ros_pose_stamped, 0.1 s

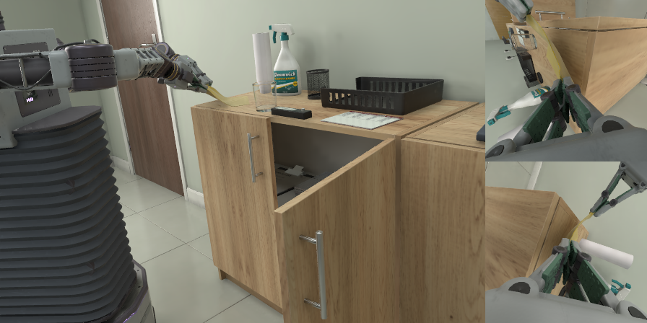R 506 357 881, 40 76 -52, 31 42 85, 2. L 494 537 875, 76 -35 -55, -53 15 -83, 2. Camera 850 -1162 1091, -13 94 -31, 99 11 -11
right_pose: {position: {x: 0.5063, y: 0.3568, z: 0.8810}, orientation: {x: 0.245, y: 0.836, z: 0.482, w: 0.100}}
right_gripper: {position: 0.0017}
left_pose: {position: {x: 0.4944, y: 0.5372, z: 0.8752}, orientation: {x: -0.506, y: 0.720, z: -0.410, w: 0.238}}
left_gripper: {position: 0.0024}

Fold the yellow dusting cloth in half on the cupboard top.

right_pose: {position: {x: 0.5051, y: 0.3597, z: 0.9332}, orientation: {x: 0.263, y: 0.841, z: 0.467, w: 0.068}}
right_gripper: {position: 0.0000}
left_pose: {position: {x: 0.4912, y: 0.5398, z: 0.9272}, orientation: {x: -0.533, y: 0.728, z: -0.387, w: 0.188}}
left_gripper: {position: 0.0048}
